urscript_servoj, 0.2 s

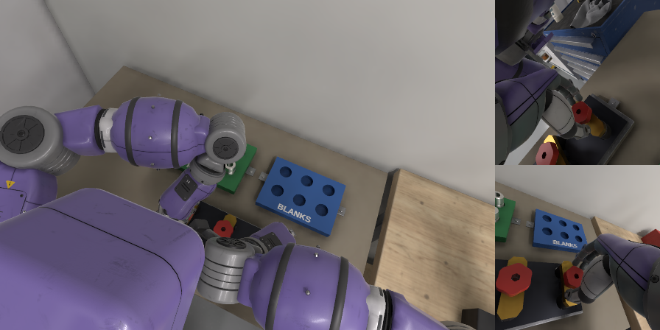R joints 152 33 -101 134 82 -100 127, 423 -95 99, 0 0 -100, 86 -51 0, 47, tips 16 16 124, 25 78 126, 6 78 125, -11 42 58. L joints 141 23 -100 91 133 -114 -133, 423 95 99, 0 0 -100, 92 -39 0, 47, tips 16 -15 124, 25 -77 125, 7 -77 125, -10 -41 58. Torso joints 331. Camera 262 -84 709, 46 15 -87, 42 -91 7
servoj([2.6614, 0.5763, -1.7698, 2.3336, 1.4380, -1.7481, 2.2219]) # right
rq_move(130) # right
set_thumb([0.016, 0.016, 0.124]) # right
set_index([0.025, 0.078, 0.126]) # right
set_middle([0.006, 0.078, 0.125]) # right
set_ring([-0.011, 0.042, 0.058]) # right
servoj([2.4539, 0.4101, -1.7469, 1.5815, 2.3148, -1.9853, -2.3140]) # left
rq_move(130) # left
set_thumb([0.016, -0.015, 0.124]) # left
set_index([0.025, -0.077, 0.125]) # left
set_middle([0.007, -0.077, 0.125]) # left
set_ring([-0.010, -0.041, 0.058]) # left
set_torso([0.331])

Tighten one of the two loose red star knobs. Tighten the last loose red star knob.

servoj([2.6569, 0.6251, -1.7657, 2.3713, 1.3867, -1.6955, 2.1072]) # right
rq_move(116) # right
set_thumb([0.016, 0.013, 0.124]) # right
set_index([0.024, 0.080, 0.126]) # right
set_middle([0.006, 0.080, 0.125]) # right
set_ring([-0.010, 0.040, 0.064]) # right
servoj([2.4880, 0.4255, -1.8069, 1.5757, 2.3696, -1.9201, -2.2610]) # left
rq_move(117) # left
set_thumb([0.015, -0.013, 0.124]) # left
set_index([0.024, -0.079, 0.125]) # left
set_middle([0.007, -0.079, 0.125]) # left
set_ring([-0.010, -0.040, 0.064]) # left
set_torso([0.332])
